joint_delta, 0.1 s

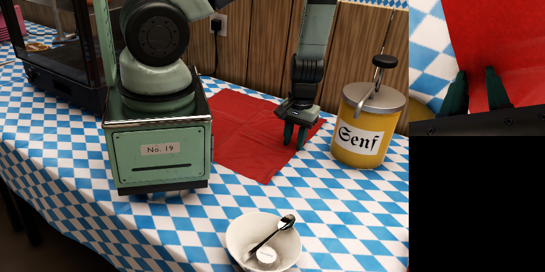R joints -8 56 9 121 -62 8 30, 368 75 13, 0 0 -100, -71 71 0, 28. Camera -2 -694 573, 12 82 -55, 99 -14 0

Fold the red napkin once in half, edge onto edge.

R498501497500499498501492
